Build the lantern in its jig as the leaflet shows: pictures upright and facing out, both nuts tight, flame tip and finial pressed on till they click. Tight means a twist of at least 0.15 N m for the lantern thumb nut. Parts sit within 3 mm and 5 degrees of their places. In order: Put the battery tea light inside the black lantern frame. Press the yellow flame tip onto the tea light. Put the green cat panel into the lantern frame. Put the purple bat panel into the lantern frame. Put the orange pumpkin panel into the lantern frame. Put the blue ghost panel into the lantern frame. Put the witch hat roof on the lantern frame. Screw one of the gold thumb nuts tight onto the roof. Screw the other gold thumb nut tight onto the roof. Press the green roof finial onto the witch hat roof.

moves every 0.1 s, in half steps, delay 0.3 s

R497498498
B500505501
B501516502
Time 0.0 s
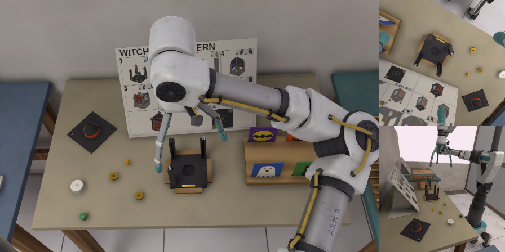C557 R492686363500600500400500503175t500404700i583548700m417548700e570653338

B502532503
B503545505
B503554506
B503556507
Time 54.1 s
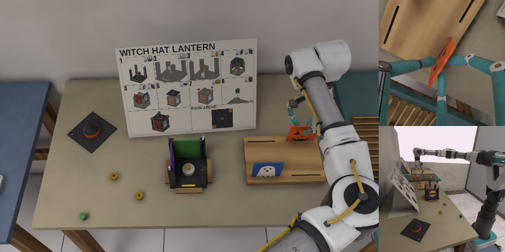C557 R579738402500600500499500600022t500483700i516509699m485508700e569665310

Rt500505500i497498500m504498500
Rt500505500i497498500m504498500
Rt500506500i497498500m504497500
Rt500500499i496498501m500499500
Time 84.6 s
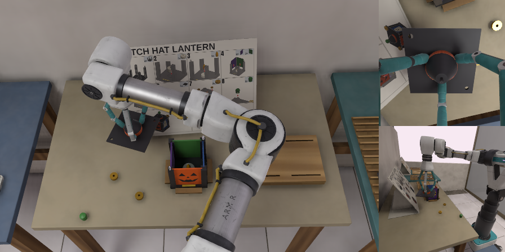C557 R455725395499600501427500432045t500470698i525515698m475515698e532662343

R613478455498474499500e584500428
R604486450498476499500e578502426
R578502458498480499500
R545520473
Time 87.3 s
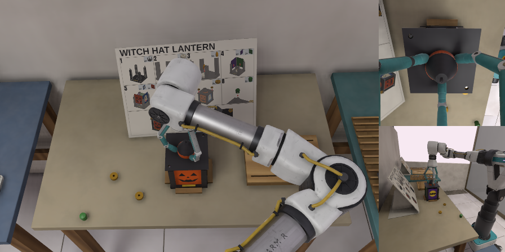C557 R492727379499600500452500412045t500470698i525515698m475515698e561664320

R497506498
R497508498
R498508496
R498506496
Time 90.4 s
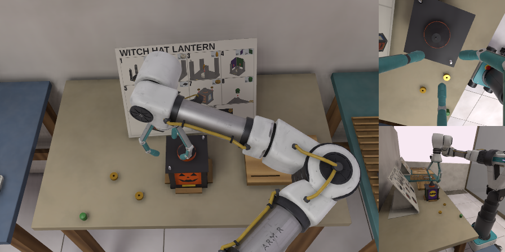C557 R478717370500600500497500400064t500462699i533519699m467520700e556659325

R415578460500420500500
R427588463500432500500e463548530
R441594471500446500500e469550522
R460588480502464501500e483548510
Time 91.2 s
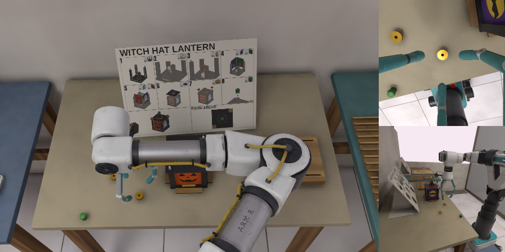C557 R454745359501600500571499430064t500462699i533519699m467520700e542674337

hold
R500498497500500500500
R498498499
R500508497t500505500i495498500m505497500
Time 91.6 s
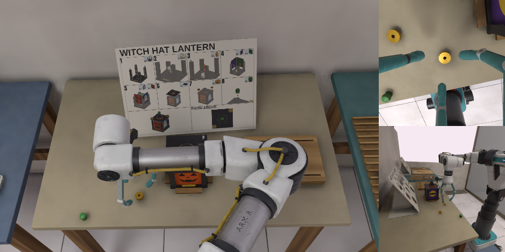C557 R453748359500600500572500431064t500462699i533519699m467520700e542676337

R502524497t500511500i490495500m510494500
R505540496t500503499i495498499m504497499
R504548498t500511498i487492497m513492497
R502548497t500503500i498499500m503498500
R501540498t500504500i495497499m506497499
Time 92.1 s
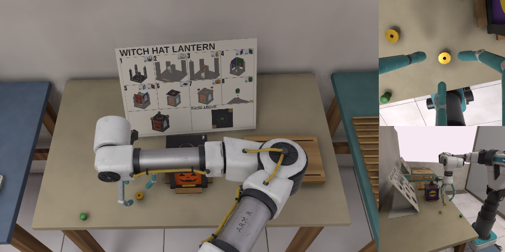C557 R454750358500600500572500431054t500467699i529517700m471517700e542677336

R501526498500500500500t500511497i486492496m514492496
R501512498t500501500i498499500m502499500
Rt500506499i493496499m506496499
Rt500493503i510506504m490506504
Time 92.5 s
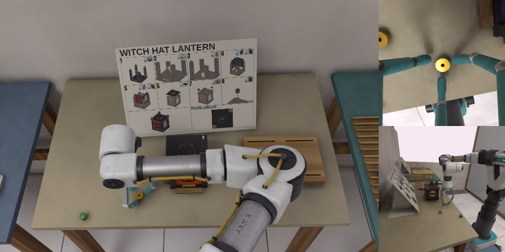C557 R455760358500600500572500431037t500474699i521512698m479512698e543682335

Ri507504502m492505502
Rm493505502
Rt500506500i495497500m504498500
Rt500512500i490494500m510494500
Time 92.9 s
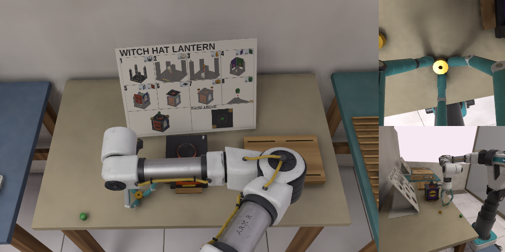C557 R455761358500600500572500431025t500479698i515509698m484509698e543683335

R498490499t500505499i494497499m506496499
R498472499t500510497i488493496m513493496
R504444501500498500500t500514495i483490493m517490493
R513420502
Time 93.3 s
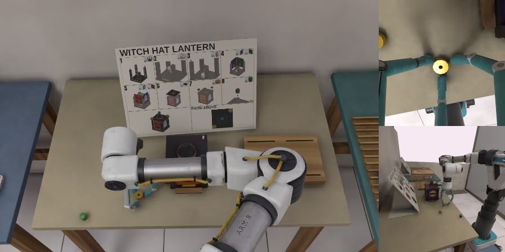C557 R455760358500600500572500431023t500482700i515509699m485509699e543682335

R527402507500494500500t500512496
R539392511500492500500
R550388517500490500500t500511497e543434472
R558390519500488500500m516492494
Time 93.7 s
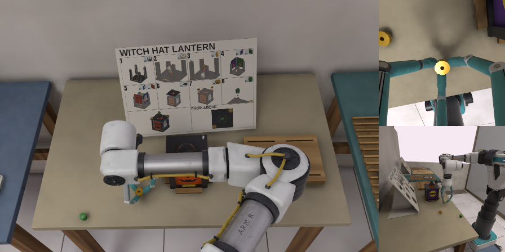C557 R457750359500600500573500431018t500485698i514508698m487507698e546676334

R563394519498486499500
R562396521498486499500
R560408520498486499500
R558426519501486498500
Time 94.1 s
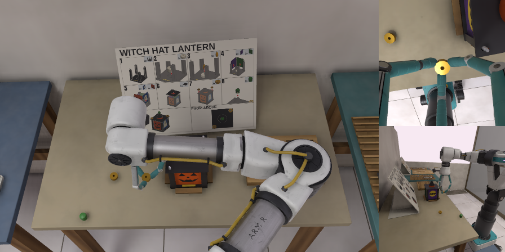C557 R466731362499600500577501436018t500485698i514508698m487507698e553665329

R548458513501490498500
R527496507
R509520502498498499500
hold
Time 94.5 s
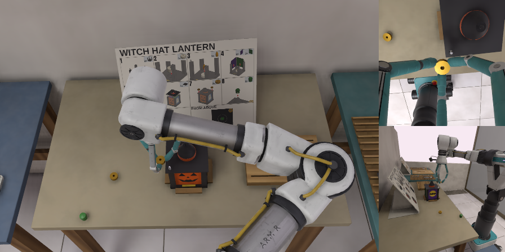C557 R478715366499600500582501443018t500485698i514508698m487507698e558659323

R497506498
R498498496501500498500
hold
Ri483490493m516493494
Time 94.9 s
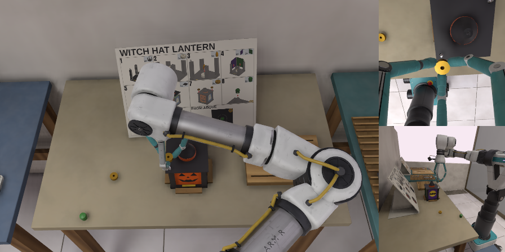C557 R480718367500600499583500445018t500485698i514508698m487507698e559661323

R496510499
R494530501e506510495
R494546501
R496550499
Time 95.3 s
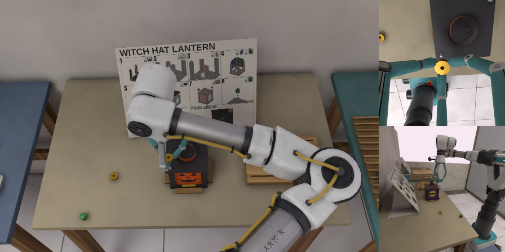C557 R480718366500600500583500445018t500485698i514508698m487508698e559661323

R497538500
R498520499
hold
hold
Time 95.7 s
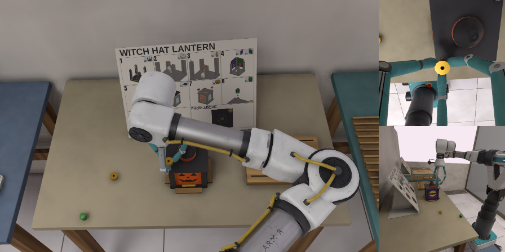C557 R480726367500600500583499445018t500485698i514508698m487508698e559664323

hold
R497498498
hold
R495498496
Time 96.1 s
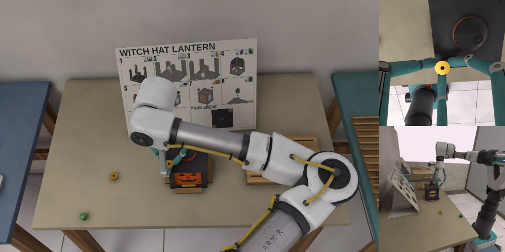C557 R480728367500600500583500445018t500485698i514508698m487508698e559665323

R495502496
R495504496
R497504498
R497502498i483491494m516494495
R495504496
R495506496
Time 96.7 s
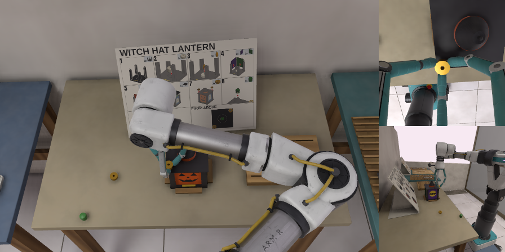C557 R479728367500600500583500445018t500485698i514509698m487508698e559665323

R497506498
R497504498m516492494
R497502498
hold
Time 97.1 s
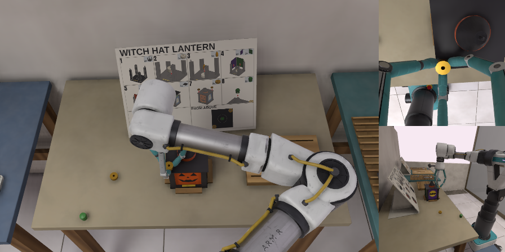C557 R479729367500600500583500445018t500486698i515509699m488509699e559666323

hold
R497498498500548500500
R496498499500598500500
R496498499500630500500e506498495
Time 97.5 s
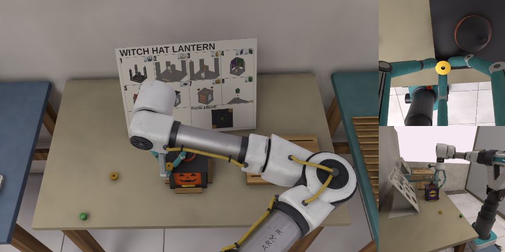C557 R479730366500600500583500445018t500486698i515509699m488509699e559666323

R498498499502636501500i481492493m514491494
R498498499502638501500
R500498497500640500500e508498493
R500498497500640500500
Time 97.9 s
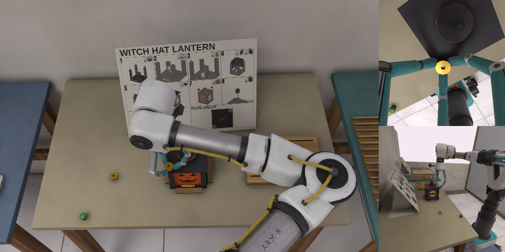C557 R479730367500600500529500404018t500485698i515508699m488509699e559666323

R500498497500640500500t501510497i480493493
R500498497500638500500e508496493
R500498497500638500500
R500498497500640500500
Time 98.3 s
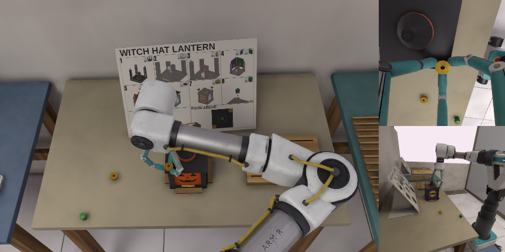C557 R479730367500600500445500416018t500485699i515509699m488508698e559665322

R500498497500640500500t501510496i481491492m516493494
R498498496499640502500e505496494
R498498496499638502500
R498498496500638500500t501510497i483492494
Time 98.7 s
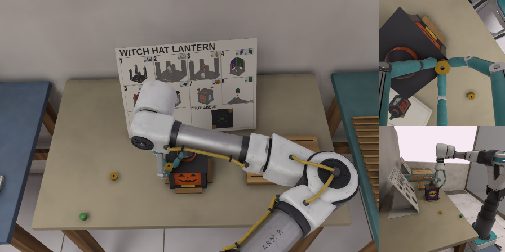C557 R480730366500600501401500488018t500485699i514509699m487508699e559665322

R498498496500640500500
R495498496500640500500e501496498
R495498496500640500500t501510497i481491493
R495498496500638500500
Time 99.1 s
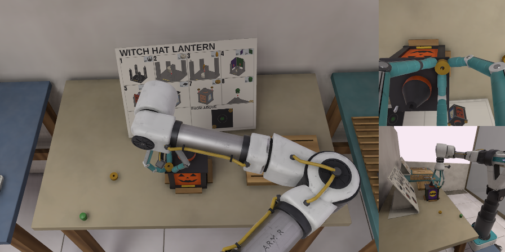C557 R480730366500600500427500569018t500485698i514509698m487508699e559664322

R495498496500638500500
R495498496500638500500e502496497
R494498498500640500500t501510497i483491493
R494498498502640501500
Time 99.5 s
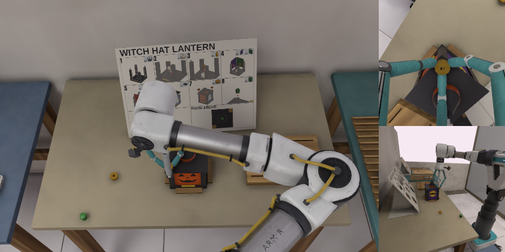C557 R479730366500600500506500600018t500485698i513509698m487508699e559664322

R494498498502640501500
R494498498500638500500e506496495
R496498499500630500500
R496498499500590500500
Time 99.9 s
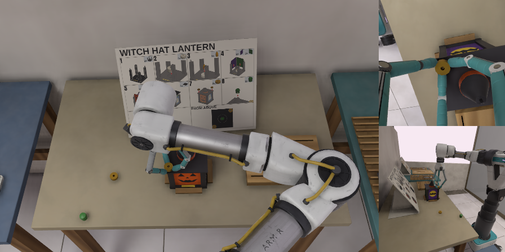C557 R479730366500600500581500559018t500485698i514509698m487508699e559663322

R497498498500546500500
hold
hold
Rm516493494
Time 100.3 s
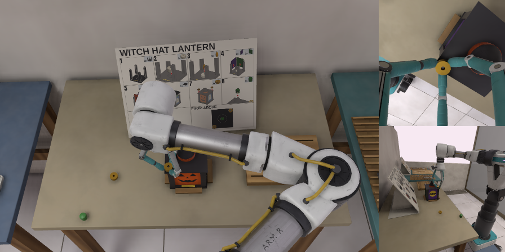C557 R479730366500600500600500502018t500486698i514510699m487509699e559662322

Rt501506498i486493495m512494496
R498498499500498500500t500502500i495498499m504498499
R497498500500488500500t500499500i501500500m499500500
R499496502500446500500t500499500i501500500
R498494499501402498500t500498500i502500500m499500500e502498497
R498494499501370498500t500497500i502501500m500501500
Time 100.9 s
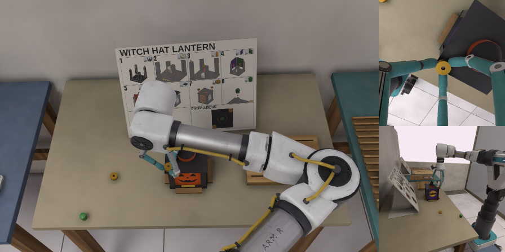C557 R479730366500600500600500503021t500485698i515511699m486510699e559662322

R498494499500360500500t500498500m501502499
R498496499500358500500i500500499
R498496499500358500500i499500500e508504493
R498496499500358500500
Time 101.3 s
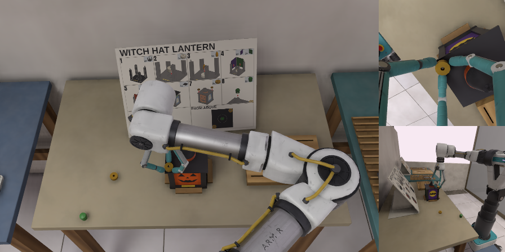C557 R479730366501600500574499567026t500482698i517511699m484511699e559662323

R498496499500358500500
R498498499500358500500
R500498497500358500500m500499500e502506497
R498498496500358500500
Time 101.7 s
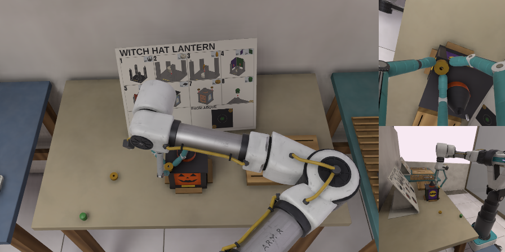C557 R479730366500600500505500600026t500482698i517511699m484511698e559663322

R498498496500358500500e502500497
R498498499501358498500
R498498499501358498500
R497498498500358500500
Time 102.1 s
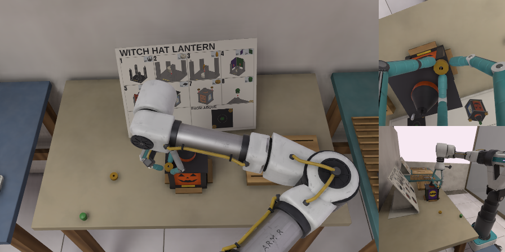C557 R479730366500600500425500566026t500481698i516511699m484511698e559664322

R496498499500358500500e501504498
R496498499500358500500
R498498499501358498500
R500498497501358498500t500502499e502504497
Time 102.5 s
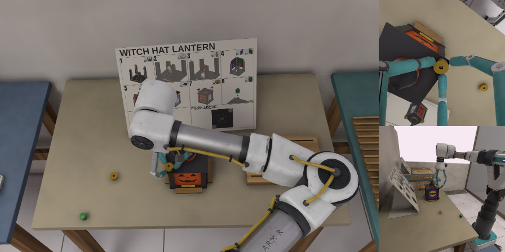C557 R479730366499600500404499473026t500481698i516511699m484511698e559665322

R500498497500358500500
R497498498500358500500t500501500
R497498498500358500500e502502497
R497498498500358500500
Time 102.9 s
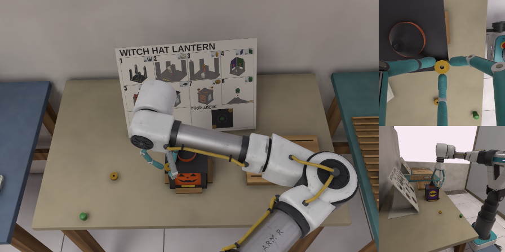C557 R479730366500600500451500413025t500482698i516511699m484511698e559665323

R497498498500358500500
R497498498500358500500t500499500i501500500m499501500
R497498498500366500500e506502495
R500496497502406501500t500498500
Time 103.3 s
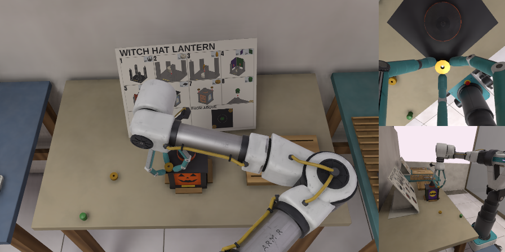C557 R479730366500600499537500407025t500483698i516511699m484511698e559666323

R500496497t500498501i501500500m499500501
Rt500497501m499500501
R498498499500498500500m499499501
Ri501500500m499499500
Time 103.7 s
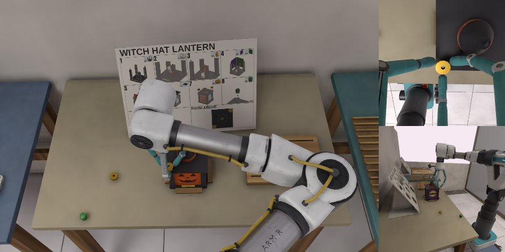C557 R479730366500600500590500455027t500481698i517511699m483511698e559666323

R497498498
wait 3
R497498498
hold
hold
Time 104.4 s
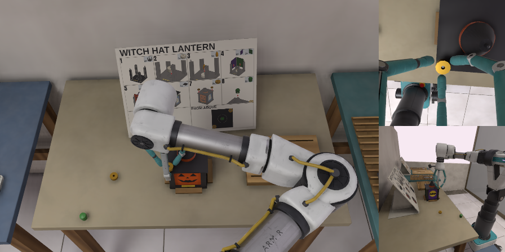C557 R479730366500600500591500458030t500479699i519511699m481511699e559666322

R498498499501502498500t500504500i497497500m504498500
R498498499501504498500
R498498499500508500500t500504500m504498500
R498498499500518500500t500504500i501500500m504498500
R498498499500556500500t500501499i498499499m502499499
R497496498500598500500t500505498i492496497m508495497
R498496499500628500500t500508497i487493496m512492495
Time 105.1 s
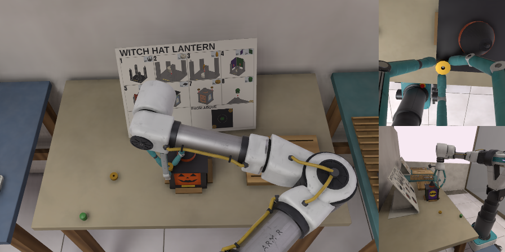C557 R479730367500600500590500456024t500483699i517510699m484509699e559666323

R500498497500638500500t500509498i486493496m512492496e504494495
R500498497500642500500t500510497i485493495m512492495
R500496497500642500500t500511496i484492494m514492494
R500498497500642500500m514493495
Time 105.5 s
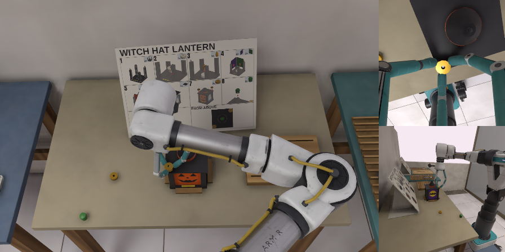C557 R479730367500600500557500418019t500485698i516508699m487508699e559666323

R500498497500642500500e502496497
R498498496500642500500
R498498496500642500500
R497498498500642500500
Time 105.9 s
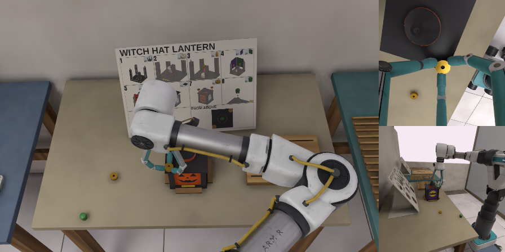C557 R479730367500600500461500408018t500485698i516507699m487507698e559666322

R497496498500640500500e501494498
R495496496500640500500
R495496496500642500500
R495498496499642502500
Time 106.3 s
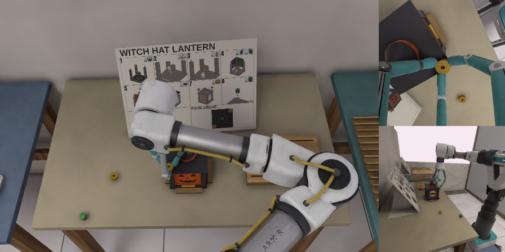C557 R480730366500600501407500462018t500485698i516507699m487507698e559665322

R496498499499642502500e502496497
R496498499500642500500
R497498498500642500500
R497498498500640500500
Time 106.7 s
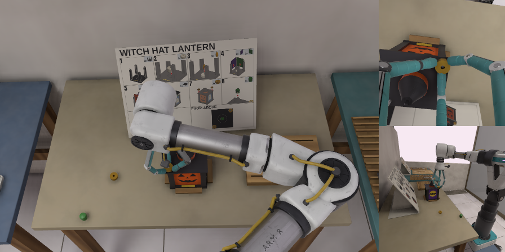C557 R479730366500600500418500557018t500485698i515507698m487507699e559664322

R498498499502640501500e505496494
R497498500500642500500
R497498500500642500500
R496498502500642500500
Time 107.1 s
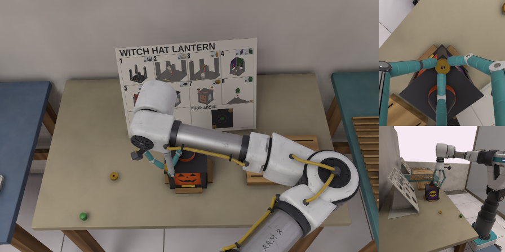C557 R479730366500600500492500600018t500485698i515507698m487507699e559664322

R496498502503642500500e504496495
R496498499503642500500
R497498498500634500500
R498498499500592500500
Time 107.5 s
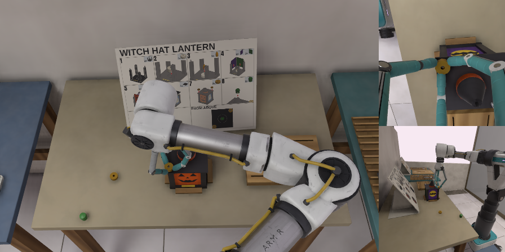C557 R479730366500600499573500569018t500485698i515508698m487507699e559663322

R498498499500546500500t500510497i484490494
hold
hold
hold
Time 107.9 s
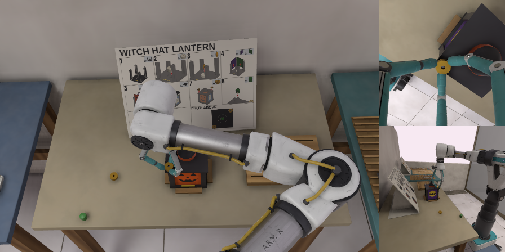C557 R479730367500600500600500507018t500486698i516508698m487507699e559663322

R498498499500498500500t500508498i487493496m510495496
R500498497500488500500t500503499i496498499m504498499
R498496499500446500500t500499500i501500500m499500500e502496497
R498496499500400500500t500499500i501500500m499501500
R497496498500370500500t500498500i502500500m499502500
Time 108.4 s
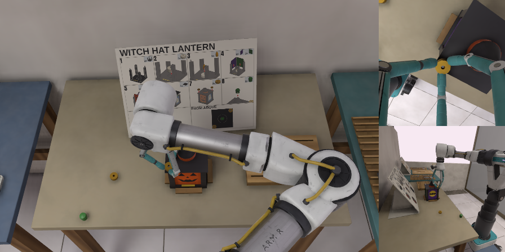C557 R479730367500600500600500501018t500485698i516507698m487507699e559663322

R497496498500362500500t500498500i502500500m499502500
R497496498500358500500e501502498
R496496499500358500500i500500499
R497496498500358500500i499500500
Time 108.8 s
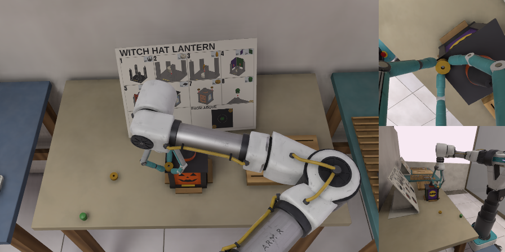C557 R479730366500600500581500559023t500483698i518508699m484508699e559663322

R497496498500358500500i499500500
R500496497500358500500m502500499e502504497
R500498497500358500500
R497498498500358500500m503500499
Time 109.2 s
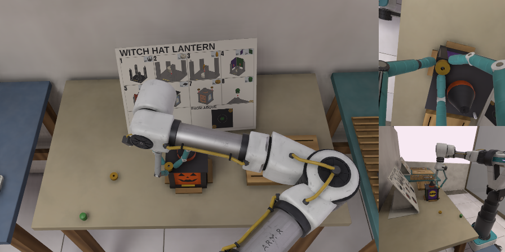C557 R479730366500600500505500600026t500482698i518508699m483509699e559664322

R497500498500358500500e501504498
R497500498500358500500m503500500
R498498499500358500500
R498498499501358498500e506504495
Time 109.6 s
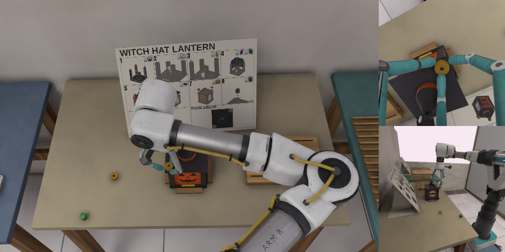C557 R479730366500600500426500567025t500482698i518509699m483509699e559664323

R498498499501358498500m503499499
R497498498500358500500
R497498498500358500500m502499499
R497498498500358500500e502502497
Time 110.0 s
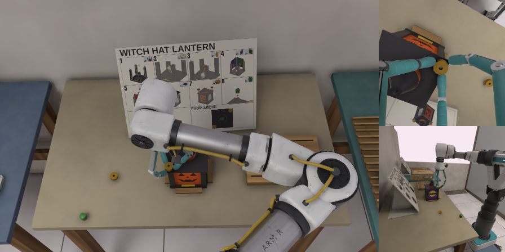C557 R479730366500600500400500495025t500481698i518509699m484509699e559665323

R498498496500358500500t500502500
R498498496500358500500t500502499m501500500
R497498498500358500500m499500500
R497498498500358500500e501502498
